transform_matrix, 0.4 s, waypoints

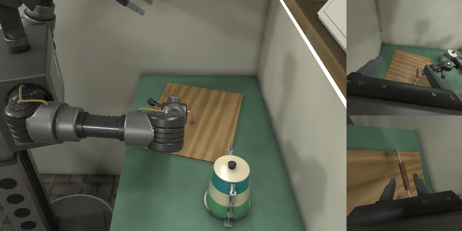R 543 25 98, 17 81 -57, 32 50 81, 46. L 509 293 436, 76 -40 -51, -46 -89 1, 110. Base. Camera 280 -1035 947, 19 75 -63, 97 -26 -1
right matrix: -0.932 0.322 0.167 0.543 0.317 0.497 0.808 0.025 0.177 0.806 -0.566 0.098; gripper: 0.046
left matrix: 0.452 -0.462 0.763 0.509 -0.229 -0.887 -0.401 0.293 0.862 0.007 -0.506 0.436; gripper: 0.110
base: 0.000 0.000 0.000

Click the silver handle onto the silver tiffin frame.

right matrix: -0.939 0.308 0.153 0.556 0.299 0.513 0.805 0.060 0.169 0.801 -0.574 0.067
left matrix: 0.452 -0.462 0.763 0.509 -0.229 -0.887 -0.401 0.292 0.862 0.006 -0.507 0.436
